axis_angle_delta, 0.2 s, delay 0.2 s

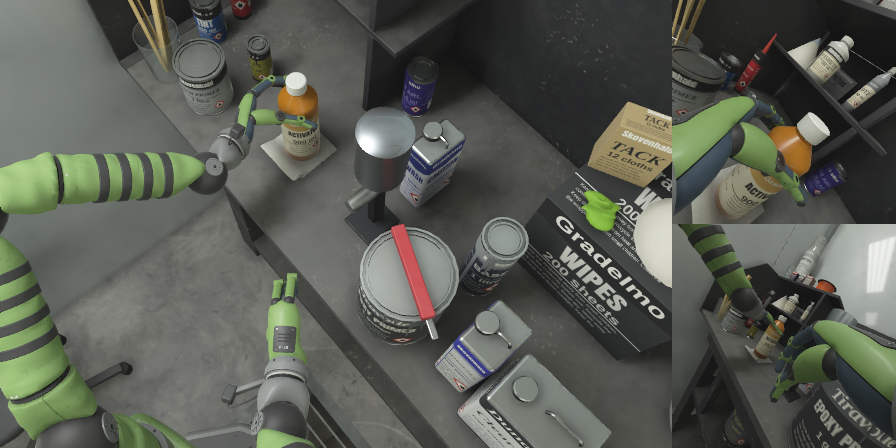R 462 196 160, 39 42 -82, 56 60 58, 24, tips 15 22 147, 23 61 143, 6 61 143. L 732 498 166, 90 -30 -31, -31 -95 0, 86, tips 15 11 144, 23 -90 144, 6 -91 145. Camera 344 -68 1182, 25 29 -92, 77 -64 0

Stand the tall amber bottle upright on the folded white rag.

right position: 0.0 0.0 0.0; gripper: 2.4; thumb: 0.0 -0.1 0.0; index: 0.0 0.1 0.0; middle: 0.0 0.0 0.0
left position: 0.0 0.0 -0.1; rotation: 0.86 -0.49 0.14 0.1; gripper: 8.3; thumb: 0.0 0.1 0.1; index: 0.0 0.0 0.1
